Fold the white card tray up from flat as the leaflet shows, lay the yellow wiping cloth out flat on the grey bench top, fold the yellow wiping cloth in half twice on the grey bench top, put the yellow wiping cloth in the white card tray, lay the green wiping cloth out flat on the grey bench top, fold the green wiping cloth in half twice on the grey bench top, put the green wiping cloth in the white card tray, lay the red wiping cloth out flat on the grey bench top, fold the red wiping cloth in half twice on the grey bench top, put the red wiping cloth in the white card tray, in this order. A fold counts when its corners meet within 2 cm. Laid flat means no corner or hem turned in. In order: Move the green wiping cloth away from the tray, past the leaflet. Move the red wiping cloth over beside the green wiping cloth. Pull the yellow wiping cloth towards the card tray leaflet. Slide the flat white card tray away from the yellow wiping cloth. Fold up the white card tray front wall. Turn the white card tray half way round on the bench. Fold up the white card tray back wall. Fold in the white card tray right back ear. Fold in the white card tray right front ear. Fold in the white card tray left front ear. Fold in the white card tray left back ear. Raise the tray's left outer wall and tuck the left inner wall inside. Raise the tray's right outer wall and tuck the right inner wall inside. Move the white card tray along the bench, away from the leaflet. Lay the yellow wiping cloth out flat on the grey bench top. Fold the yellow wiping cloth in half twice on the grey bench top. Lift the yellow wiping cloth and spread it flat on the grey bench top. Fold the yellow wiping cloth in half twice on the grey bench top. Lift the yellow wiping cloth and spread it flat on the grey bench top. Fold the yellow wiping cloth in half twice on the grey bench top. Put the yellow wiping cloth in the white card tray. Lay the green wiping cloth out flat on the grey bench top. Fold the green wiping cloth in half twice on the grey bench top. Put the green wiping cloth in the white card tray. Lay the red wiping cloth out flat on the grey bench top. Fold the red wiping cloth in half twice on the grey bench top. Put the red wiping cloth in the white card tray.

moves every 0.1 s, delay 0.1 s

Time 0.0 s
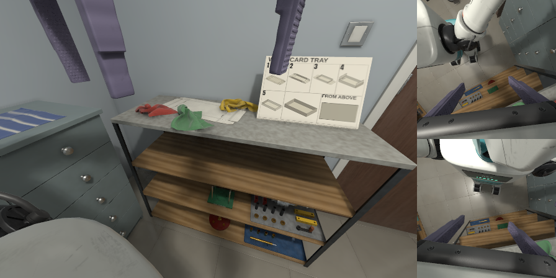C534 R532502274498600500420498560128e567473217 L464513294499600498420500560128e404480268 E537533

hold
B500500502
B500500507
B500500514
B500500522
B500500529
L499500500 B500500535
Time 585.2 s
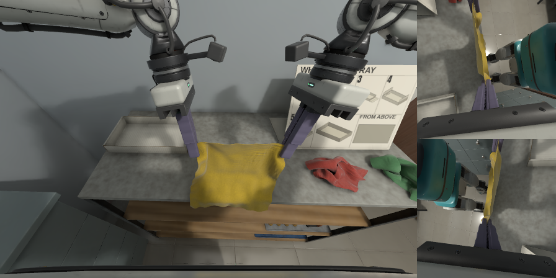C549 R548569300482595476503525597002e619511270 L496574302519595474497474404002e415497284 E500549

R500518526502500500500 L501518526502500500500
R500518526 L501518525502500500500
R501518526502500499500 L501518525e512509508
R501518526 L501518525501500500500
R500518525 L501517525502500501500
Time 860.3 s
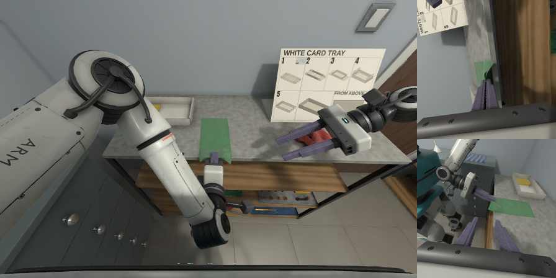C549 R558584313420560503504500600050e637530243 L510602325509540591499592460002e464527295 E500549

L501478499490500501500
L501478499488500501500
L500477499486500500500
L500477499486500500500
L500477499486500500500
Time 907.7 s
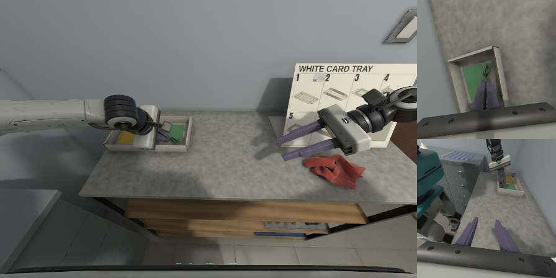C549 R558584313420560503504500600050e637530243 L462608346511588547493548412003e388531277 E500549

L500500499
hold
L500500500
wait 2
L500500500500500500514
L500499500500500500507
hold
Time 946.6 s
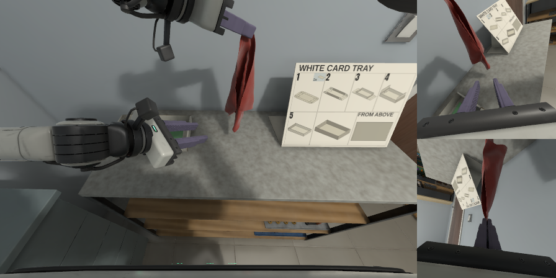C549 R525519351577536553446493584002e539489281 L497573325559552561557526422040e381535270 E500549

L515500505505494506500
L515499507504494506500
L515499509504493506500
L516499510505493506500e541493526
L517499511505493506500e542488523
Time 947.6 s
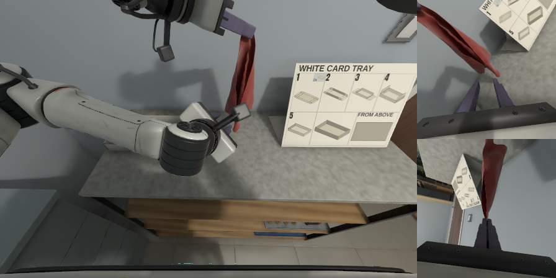C549 R525519351577536553446493584002e539489281 L515571336529550581565552444040e421530296 E500549

L514495511503495505500
L506497505
L501499501501500500500
hold
hold
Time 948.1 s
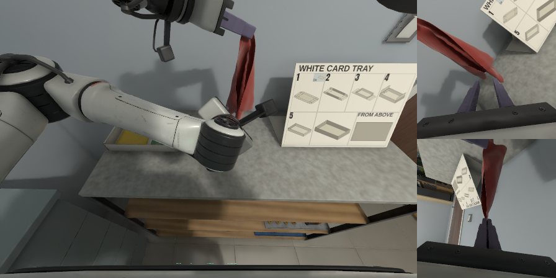C549 R525519351577536553446493584002e539489281 L519569339521548585565558451040e434528298 E500549

hold
hold
hold
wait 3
L501503505
L502505509
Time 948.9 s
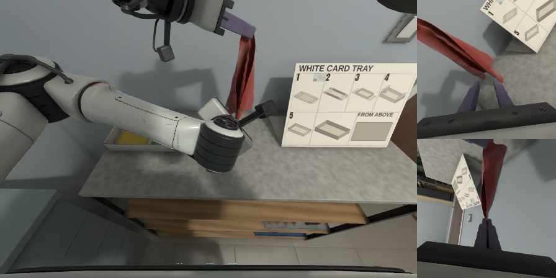C549 R525519351577536553446493584002e539489281 L519569339522548585565558451040e434528298 E500549

L503506511
L503505511
L503505511
L503505511500500500496
L503505511
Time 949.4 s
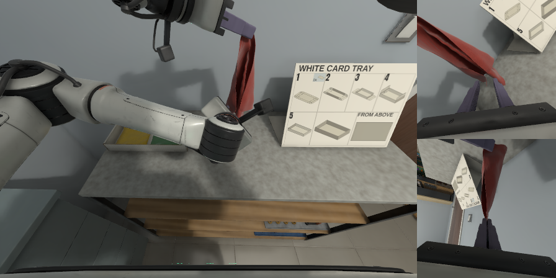C549 R525519351577536553446493584002e539489281 L521572345522548585565558451040e434530298 E500549

L503504510
L502503507500500500506
hold
hold
hold
hold
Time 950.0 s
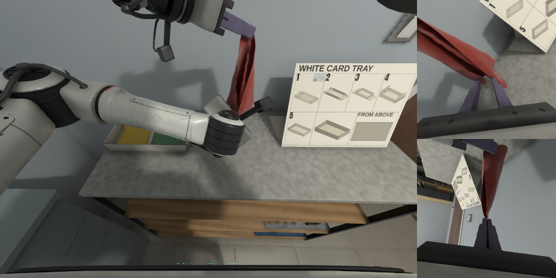C549 R525519351577536553446493584002e539489281 L522574349522548585565558451036e435531298 E500549

hold
hold
hold
L500500500500500500464
hold
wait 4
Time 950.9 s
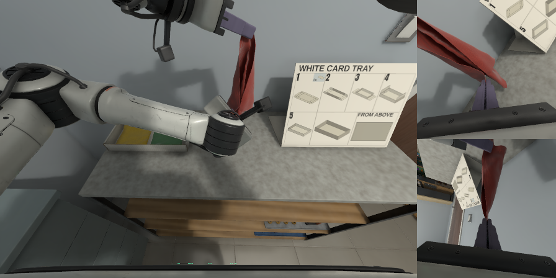C549 R525519351577536553446493584002e539489281 L522574349522548585565558451002e435531298 E500549

hold
hold
hold
R503503497499502505500 L499500497499501500500
R507506494498503510500e510491498 L497500495498502501500
R509507493497503512500e513487495 L496500495497502501500
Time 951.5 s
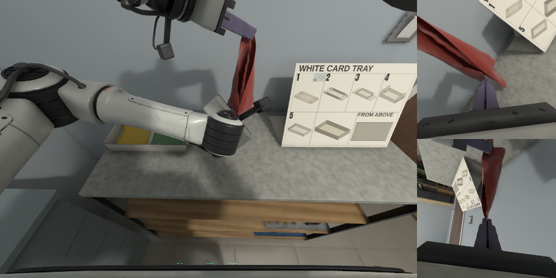C549 R525520351576540551448491585002e540489281 L521574348522549584564557450002e434531298 E500549

R508507493496503512500e513487494 L496499494497502501500
R508508493496503512500e513488494 L495499494497502502500
R508508493497504512500e514488493 L494499495497502502500
R508507492497504512500e515488493 L495499494498502501500
R508506492496503512500e516489493 L494498494498502501500
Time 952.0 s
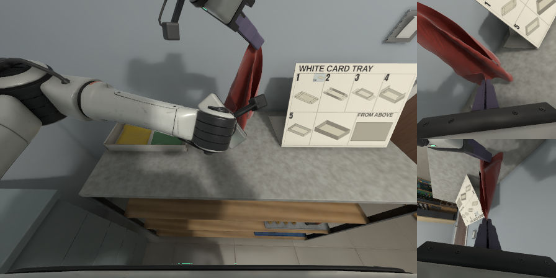C549 R530524347568559544456486588002e547482278 L519574345524554581561556444002e430530298 E500549

R508506492496503512500 L494497494497502502500
R507505492497504513500 L494497494497502502500
R507505492497504512500 L494497494497502501500e492493498
R507506491497503512500 L494497493497502501500
R506506491497503512500 L493497493495503503500
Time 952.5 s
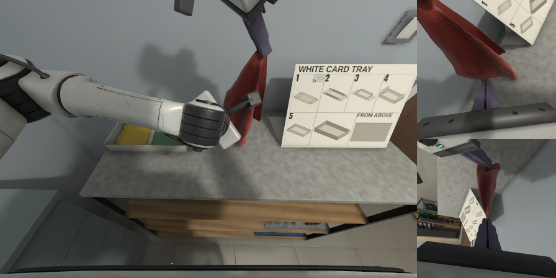C549 R535527343555576536465482592002e558479276 L516573342526558577557555439002e425528297 E500549

R507505490496503511500 L493496493494505504500
R507504491496503511500 L491494492493506504500
R507504491497503511500 L490492491493506503500
R507503490497503512500 L489491491493505503500
R507503489497503512500 L489489492493505504500
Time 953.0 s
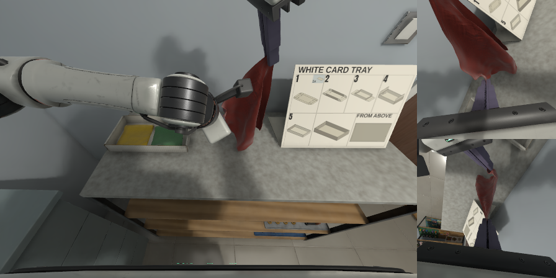C549 R539530338539588528474481595002e572479276 L512571338529568567548550428002e418523294 E500549

R507503489496504511500 L490488492493505504500
R506503489496504511500 L489488492492505504500
R505504489497503511500 L489487492492506504500
R504504489497503511500 L490486492493506504500
R504503488496503511500e521506491 L491486493493505504500
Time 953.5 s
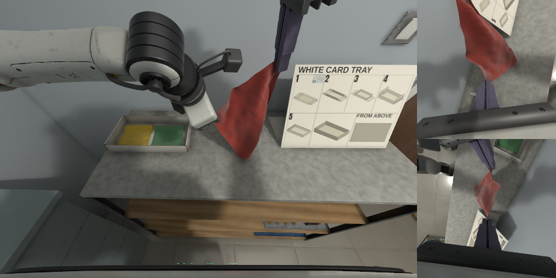C549 R543531332521596521483482597002e586481273 L507565333530579554536543417002e412518291 E500549

R503503489496503511500 L491486492493505504500e495490494
R503503490497503509500 L492486492493506504500
R503504490498502508500 L493486492492506504500
R502505490498502507500 L493487492491506504500
R502504490498502506500 L493486492492506504500
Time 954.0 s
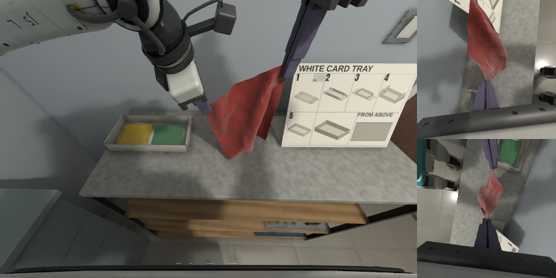C549 R545532327504599515491485598002e597483270 L503557329529587539524533409002e409512288 E500549

R502504490498502506500 L493486492493506504500
R502504490498501507500 L493485491492506504500
R502504490498502507500 L493484491492506505500
R502504491498502507500 L493483493492506505500
R501504491498502506500 L493483493492506504500
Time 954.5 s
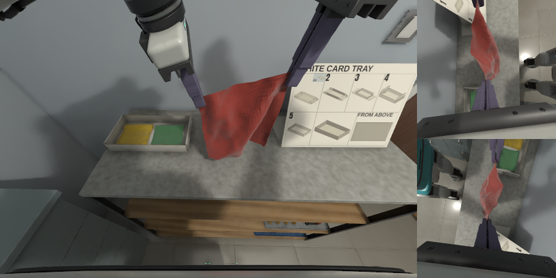C549 R546534321492599512496488599002e605487266 L499549324525594522511520403002e411509288 E500549

R501504491498502506500 L494484492492506504500
R500504491498502506500 L495484492492506504500
R500504492498501506500 L495484493493506504500
R500502495499501504500 L497490495496504503500
hold
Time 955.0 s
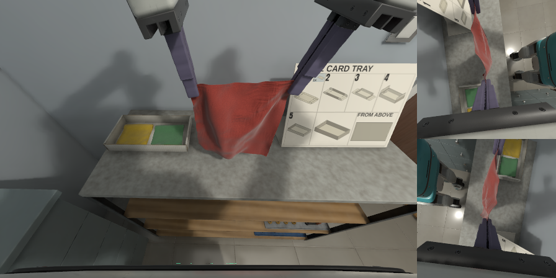C549 R547537317482598509500490600002e612491263 L496541319520598506499507400002e416504288 E500549

hold
R500500500
hold
hold
hold
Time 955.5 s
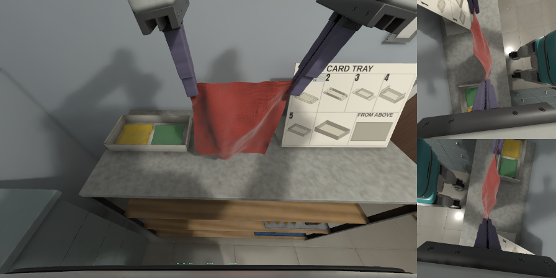C549 R547536317481598509501491600002e613492263 L496541319520598506499506400002e417504288 E500549

hold
hold
hold
hold
hold
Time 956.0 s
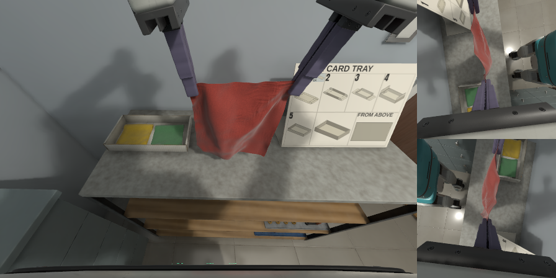C549 R547537317481598509501491600002e613492263 L496541319520598506499507400002e417504288 E500549

hold
hold
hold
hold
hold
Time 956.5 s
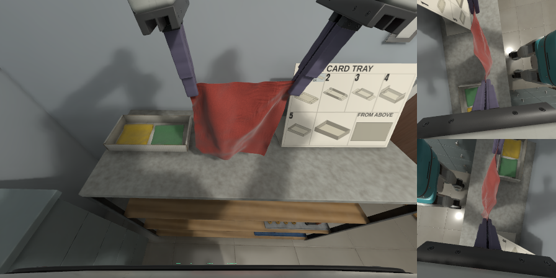C549 R547537317481598509501491600002e613492263 L496541319520598506499506400002e417504288 E500549

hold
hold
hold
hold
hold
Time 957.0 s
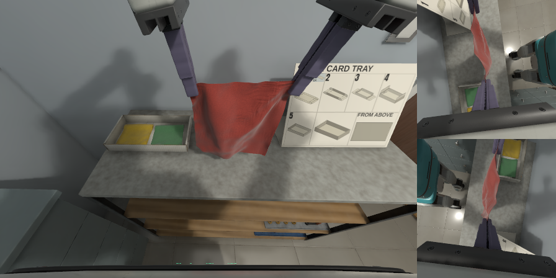C549 R547537317481598509501491600002e613492263 L496541319520598506499507400002e417504288 E500549

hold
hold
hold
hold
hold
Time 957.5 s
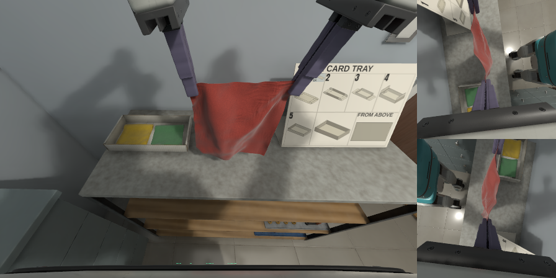C549 R547537317481598509501491600002e613492263 L496541319520598506499507400002e417504288 E500549

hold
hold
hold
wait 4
R502501487496500500500 L499501486495500500500
R503502473491500500500 L497502473491500500500
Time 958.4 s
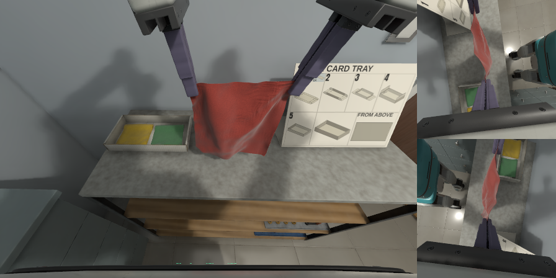C549 R547537317481598509501491600002e613492263 L496541319520598506499507400002e417504288 E500549

R503503468490500501500e506501493 L497503468490500500500
R502504467490500500500 L498503468489500500500
R502505467491500500500 L499504467490500500500
R501507466492499500500 L500505467492500500500
R500508464492500500500 L500506466493500500500e494500498
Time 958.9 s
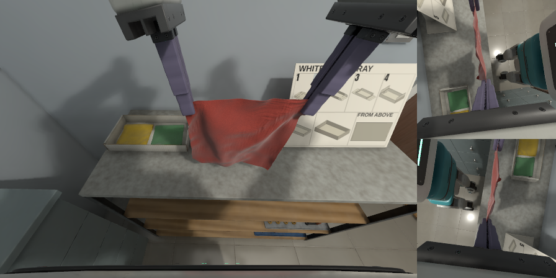C549 R549539301481598494501507600002e617493259 L495543303520597489499489401002e414506288 E500549

R500508463493500500500 L500507465493500500500
R500509466493500500500 L499510466493500500500
R499510471493500500500e506505493 L499513469493500500500
R499511478493500500500 L499514477493500500500
R500514485494500500500 L500515484494501500500
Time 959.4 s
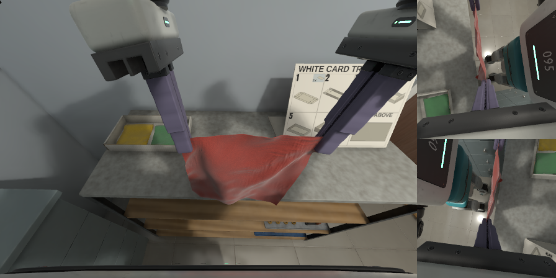C549 R549544283481596481500519598002e622496255 L495548284520596478499478403002e411508288 E500549

R500522492496500501500 L500521492496501500500
R500529498 L500528497
R500532501499500500500e504509503 L500531500
R500531502 L500530502
R500524506501500500500 L500523506
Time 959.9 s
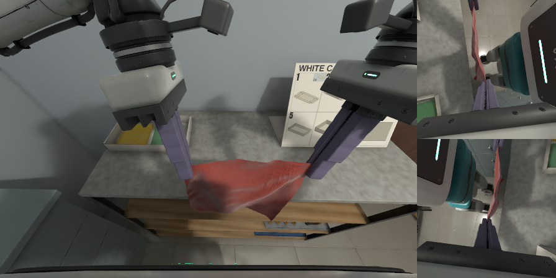C549 R548556279481595475501526597002e624501256 L495561280519594472498472404002e409515289 E500549

R500515511 L500515511
R501510518501500500500 L500510519501499500500
R501508524 L499508526
R501508528501500500500 L500508529501500500500e504502502
R501508528e491498511 L501509529
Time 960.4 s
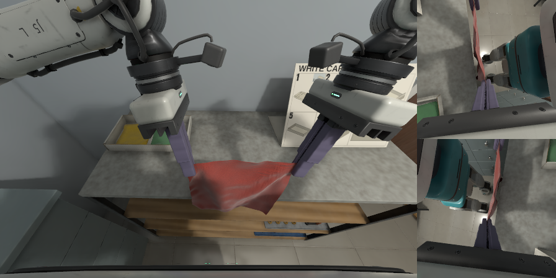C549 R549565286481595476500525597002e623504261 L495570288520594473499472404002e408521290 E500549

R501510526502500500500 L501511527502500501500
R500512525 L501513526
R500513525502500499500 L500514526
R500514527 L499515527501500500500
R499516527 L499516526502500500500
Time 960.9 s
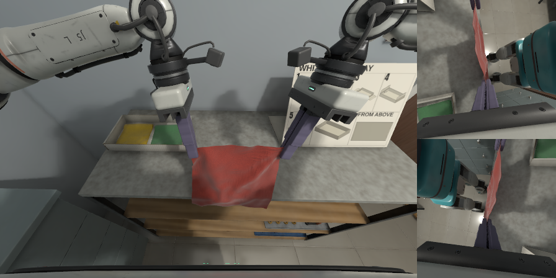C549 R549571300481596477500523597002e618504267 L495576302519595474499473404002e412523292 E500549

R500517527501500500500 L500517526
R501517526502500499500e489503514 L501517527502500500500
R501518526 L501517528
R500518526 L501517526502500501500
R500518525502500500500 L501517525
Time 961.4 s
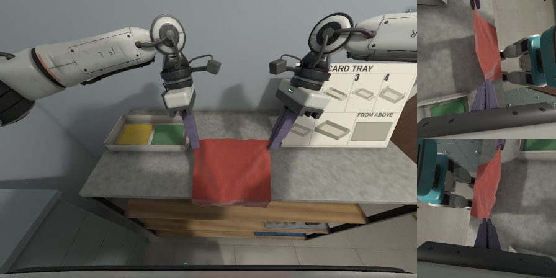C549 R549580315482596479500521598002e611507276 L495585317519595476499475403002e416528294 E500549

R500516524 L502516524502500501500
R500516523502500499500 L501515524502500501500
R500516524502500498500 L500515523502500501500
R500516524503500498500 L499515523502500501500
R500515523 L499516523503500501500
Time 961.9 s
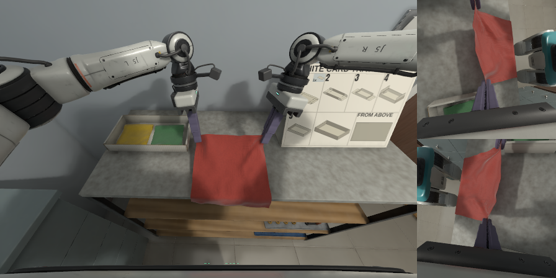C549 R549590328484597481500519598002e605512283 L496594330516596478499478403002e424531297 E500549

R500515523502499499500e486506510 L500516523503501501500
R500515523502499499500 L501516524502501501500
R501516523503500499500 L501516524502500501500
R501516523503500499500 L502517522502500501500
R500516523502500499500 L502517522503500501500
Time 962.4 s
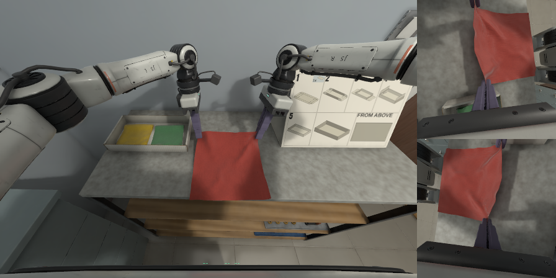C549 R549598341486598484500516599002e597517290 L496603343514597480499480402002e433535298 E500549

R500517523501500498500 L501517523
R500517522 L500515522502500501500
R499510514502500499500 L500509513
R500503505 L500503504501500501500
hold
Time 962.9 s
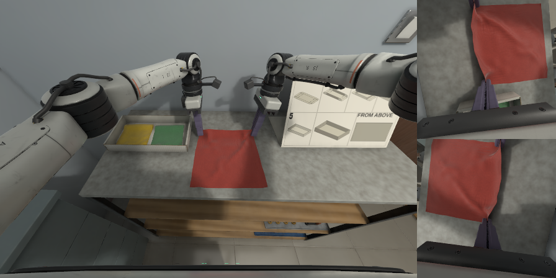C549 R549606351488598486500514599002e587525295 L496611353513598483499483401002e446538298 E500549

L500500500
hold
hold
L499500500
R499500500 L497500502
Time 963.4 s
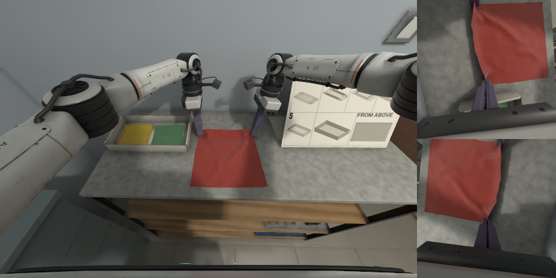C549 R549606352488598487500513599002e587525295 L496611354512598483499483401002e446538299 E500549

R499500501 L496500503
R500500501500500500514 L498500502500500500515
R500500501500500500513 L499499502501500500513
R500500502501500500528 L499499503501500500528
R500499503 L499499504
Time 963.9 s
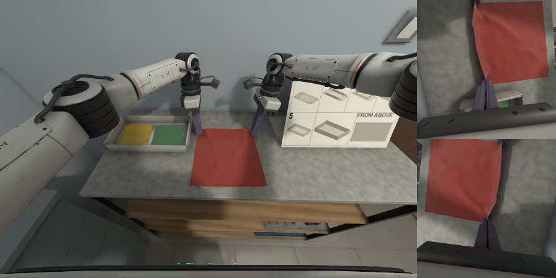C549 R549606352488598487500513599005e587525295 L495611355513598484499484401002e446538299 E500549

R500498504501500500529 L500500504501500500528
R500499503 L501499503
R500499503501500500513 L500498502501500500526
R500497501502500500500 L500497501502500500500
R499494499503500500503 L500495500503500500503
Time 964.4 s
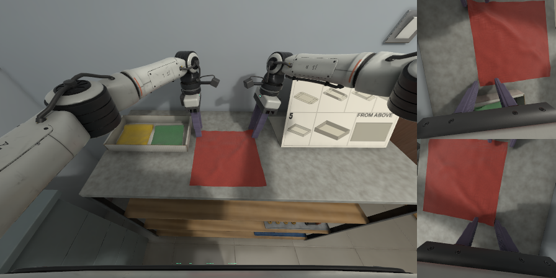C549 R549606354488599489500511599048e587525295 L495610356513598485499485401048e447538299 E500549

R499491497503500500500 L500490497503500500500
R499487497503500500503 L500486495503500500503
R499483495504500500500 L500482493504500500500
R499481493504500500504 L500480492504500500504
R498479491503500500500 L500477490503500500500
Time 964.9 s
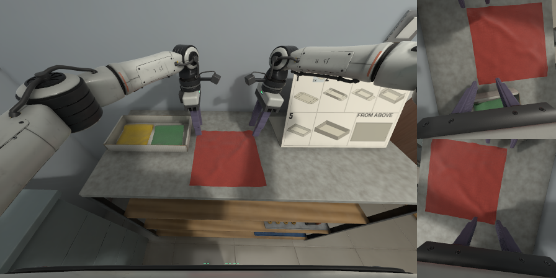C549 R548600352488599495500505600054e592519292 L495604355512599492499492400054e438534299 E500549

R498479491503500500500e509483491 L500478489502500500500
R499487494 L500486493
hold
hold
L500501500500500500500
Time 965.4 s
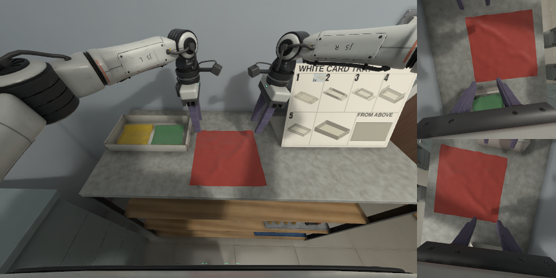C549 R548591349488599500500500600058e596512289 L495595351512599496499496400058e432529298 E500549

hold
L500500500
R500500498500500500496 L500501499500500500496
R498503487 L501503488
R497505475500500500493 L501505476501500500493
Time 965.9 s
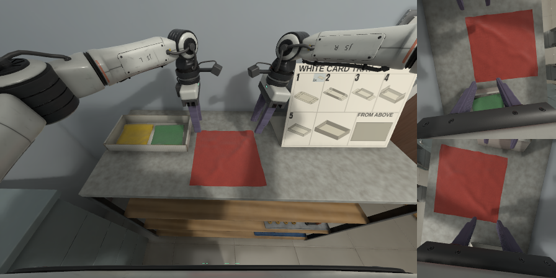C549 R547592348488599499500501600058e596513288 L495595351512599496499496400058e431529298 E500549

R497507471 L501506471
R497507472501500500497 L500507471501500500497
R497508475 L501508475
R497508478500501499500e506495494 L500508478500499501500
R498508482 L500508482500499501500
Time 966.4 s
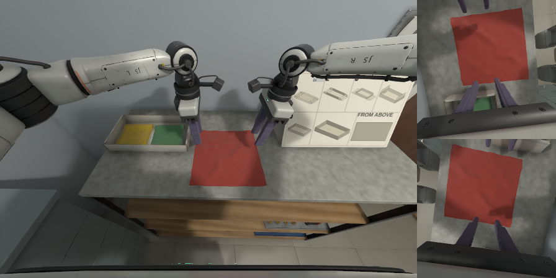C549 R546595334488599501500499600048e604511283 L495599337512599499499499400048e422530296 E500549

R498509485500500500494 L500509486501500500494e493500498
R499509490500500500500 L500510490
R499509494 L500509493501500500500
R499509497500500500500 L500510497
R500510499500500500494 L500511499500500500494
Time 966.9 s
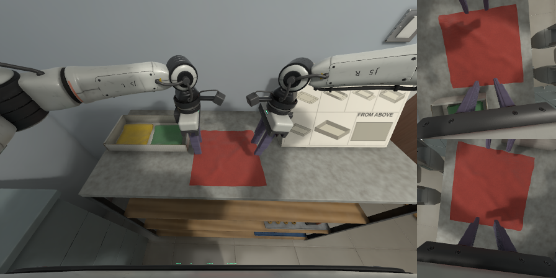C549 R545600327489599501501499600042e606510282 L495603330511599501500501400042e418531295 E500549

R500511500 L500511500
R500511500 L500511500
R500511500 L500511500
R501511500 L500511500
R501507500 L500507500
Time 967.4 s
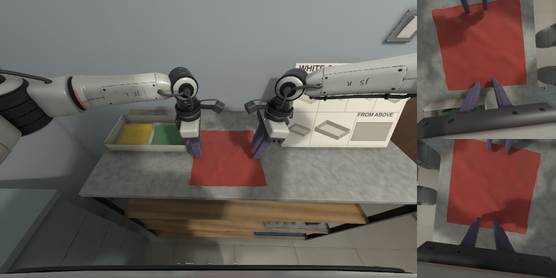C549 R545606327489599501501499600036e605513283 L495609330511599501500501400036e418534295 E500549

hold
hold
R499502501 L500503500
R500505502 L500507501
R500506501 L500507501
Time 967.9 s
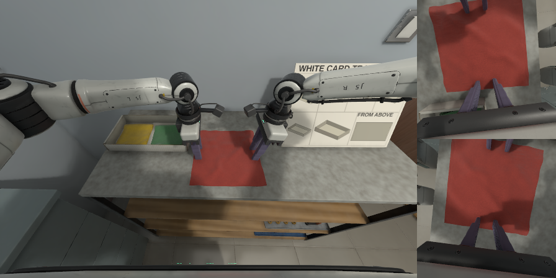C549 R545608327489599501501499600036e605514284 L495612330511599501500501400036e418535295 E500549

R500504500 L500504500
L500503500
hold
R500504500500500500495 L500503500499500500494
hold
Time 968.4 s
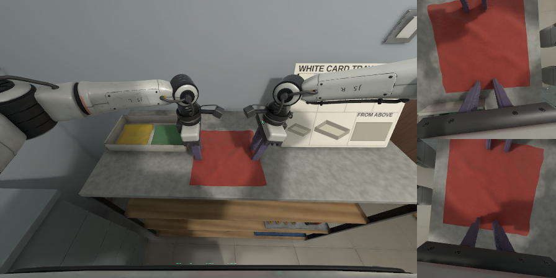C549 R545609328489599502501498600036e605514284 L495613330511599501500501400036e419536296 E500549

L500503500500500500500
hold
hold
R501503499499500500496 L499503500500500500497
hold
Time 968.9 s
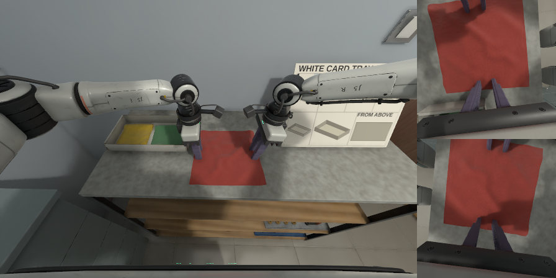C549 R545609328489599502502498600028e605514284 L495613330511599500500501400028e419536296 E500549

hold
R501504499500500500495 L499503500500500500495
hold
hold
R500503499499499500496 L500503500499500501496
